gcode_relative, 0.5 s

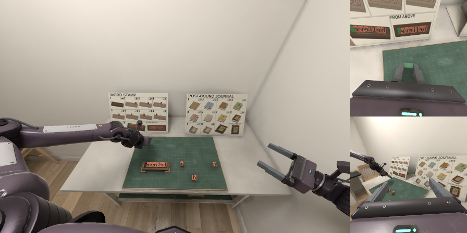R 467 -235 1075, 50 86 -8, 86 -51 -5, 110. L 514 333 877, 57 4 -82, 6 -100 -1, 25. Base. Camera 135 25 1476, 72 23 -66, 30 -95 0

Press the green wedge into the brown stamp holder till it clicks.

T1 G91 G1 X-0.4 Y0.5 Z0.3
T2 G91 G1 X-79.9 Y-26.3 Z17.5 A0.0 B0.1 C-40.4 S0.0
